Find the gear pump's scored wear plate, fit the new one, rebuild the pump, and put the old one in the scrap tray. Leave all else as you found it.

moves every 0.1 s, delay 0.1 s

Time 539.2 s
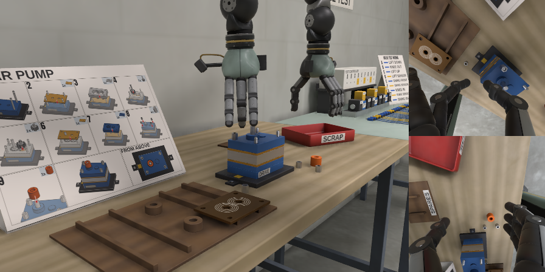C513 R579535508500600499575500433103t500439645i523559647m500559647r477559647e636427539 L523531448503600500496500600023t500521644i523397629m500480647r477397629e485419395

L503499486498459502500
L503500487499465502500e498504495
L502503488499469502500
L502507488499472502500
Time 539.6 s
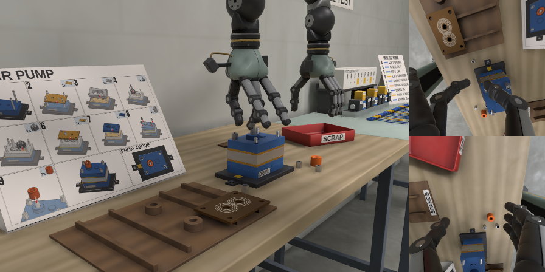C513 R579535508500600499575500433103t500439645i523559647m500559647r477559647e636427539 L523532442500600499443501582023t500521644i523397629m500480647r477397629e484422392

L502516491500479501500
L501525494500485501500
L499531496500492501500
L499532497500497500500
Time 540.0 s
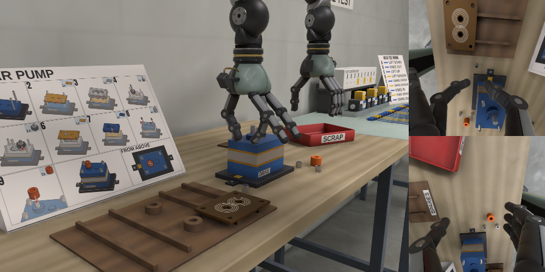C513 R579534508500600499575500433103t500439645i523559647m500559647r477559647e636427539 L523542440499600499425500566023t500521644i523397629m500480647r477397629e484430392

L499529498
L499524499e503515503
L501518500e503509505
L502513499
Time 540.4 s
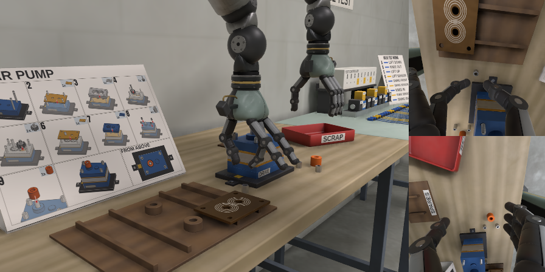C513 R579534508500600499575500433103t500439645i523559647m500559647r477559647e636427539 L523553440499600498424500565023t500521644i523397629m500480647r477397629e485437394

L502508499
L501505499
L501503499
L500501499
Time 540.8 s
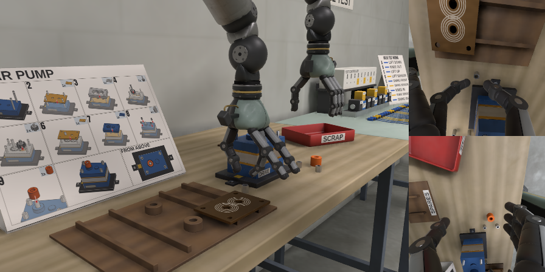C513 R579535508500600499575500433103t500439645i523559647m500559647r477559647e636427539 L523556440499600499424500565023t500521644i523397629m500480647r477397629e486439394

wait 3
Lt500504500m500496500
Lt500508500m500493500
Lt500511500m500490500
Lt500512500m500489500
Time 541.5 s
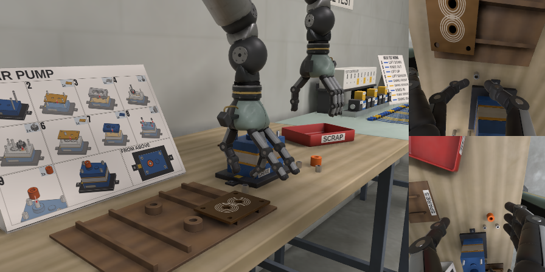C513 R579535508500600499575500433103t500439645i523559647m500559647r477559647e636427539 L523556440499600499424500565029t500524645i523397629m500477647r477397629e486439394

Lt500512500m500489500
Lt500512500m500488500
Lt500512500m500488500
Lt500513500m500488500
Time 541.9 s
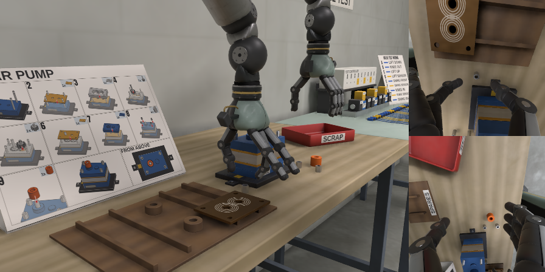C513 R579535508500600499575500433103t500439645i523559647m500559647r477559647e636427539 L523556440499600499424500565059t500539645i523397629m500462647r477397629e486439394

Lt500513500m500488500
Lt500513500m500489500
Lt500512500m500489500
L501501499501501500500t500494500m500504500
